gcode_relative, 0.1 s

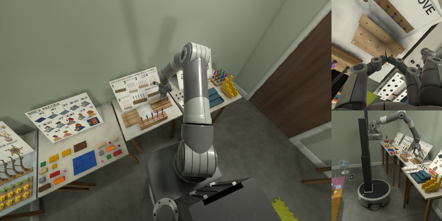R 684 -97 897, 11 -1 -99, 67 -74 8, 1, tips 0 -13 175, 30 98 175, 0 11 178, -30 105 172. Base. Head -20 58. Camera 5 133 1803, 50 -18 -85, -34 -94 0

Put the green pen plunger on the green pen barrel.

G91 G1 X-2.7 Y3.9 Z8.1 A0.0 B0.0 C0.0 S0.0
